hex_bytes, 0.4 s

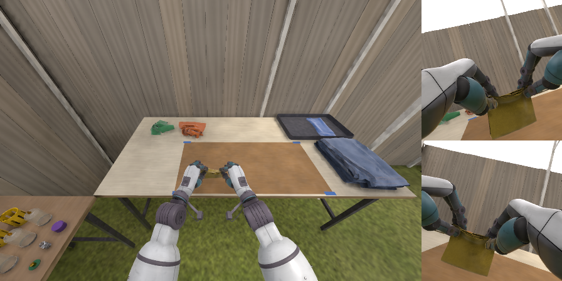R 64 583 419, -39 61 69, 0 -75 66, 0, tips 21 48 154, 31 64 155, 6 62 154. L -35 583 420, 40 60 69, 0 75 -66, 0, tips 21 -49 153, 32 -66 155, 6 -67 153. Base. Head 0 42. Camera 1551, 0 67 74, 100 0 0

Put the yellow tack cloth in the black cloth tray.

871A466E086B801832FFF8008008008008008008008008008865C66E37868037CDFFF800800800800800800800800800800800800800800
